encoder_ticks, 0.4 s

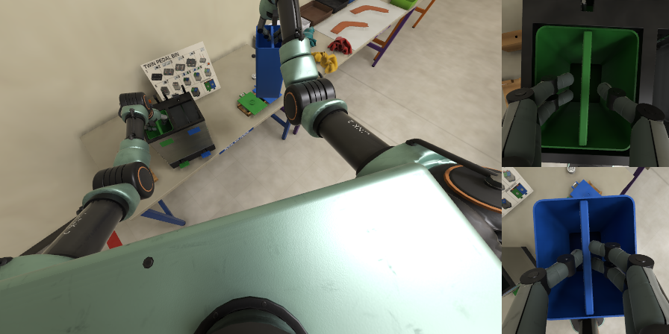R joints 64 0 64 -10 -105 104, 734 -271 574, 39 -16 -91, -31 -95 3, 4, tips 0 -9 145, 12 12 146, -12 12 146. L joints 46 0 43 -7 -65 104, 733 268 278, 39 11 -91, 23 -97 -2, 29, tips 0 24 146, 12 -22 147, -12 -23 147. Torso joints 944. Base. Camera 115 -17 922, 40 -11 -91, -27 -96 0
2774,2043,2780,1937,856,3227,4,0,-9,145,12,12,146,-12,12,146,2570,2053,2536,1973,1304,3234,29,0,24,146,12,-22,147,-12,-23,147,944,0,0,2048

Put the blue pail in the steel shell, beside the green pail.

2774,2043,2782,1937,855,3227,0,0,9,136,12,-5,138,-12,-6,137,2567,2053,2552,1974,1290,3233,31,0,25,146,12,-23,147,-12,-24,147,944,0,0,2048
